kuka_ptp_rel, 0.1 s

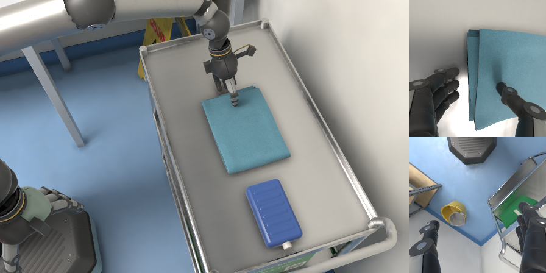R joints 139 3 -113 90 -71 49 85, 484 31 1114, 0 0 -100, 0 100 0, 126, tips 0 -75 145, 23 74 147, 0 74 147, -23 74 147. L joints 114 28 131 62 55 26 -51, 579 639 882, 26 -5 -96, 66 -72 22, 61, tips 0 40 145, 23 -38 146, 0 -38 146, -23 -38 146. Torso joints 670. Camera 844 -19 1812, -24 45 -86, 89 46 -1

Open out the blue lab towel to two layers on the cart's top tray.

L: PTP_REL {A1 0.29, A2 -0.31, A3 -0.30, A4 0.60, A5 0.08, A6 -0.18, A7 -0.13}
L: GRIP(60.8)
